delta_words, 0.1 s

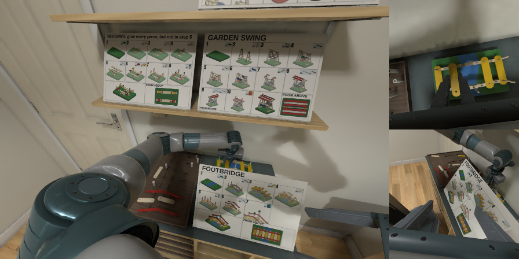R 271 399 122, -53 71 47, 66 0 75, 113. L 198 665 569, 8 95 30, 97 0 -24, 21. Base. Head 42 36. Camera 743, 0 59 81, 100 0 0

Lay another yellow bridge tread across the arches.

R right 0 L down 1 away 3 tipaway 0 close 6 B500500500
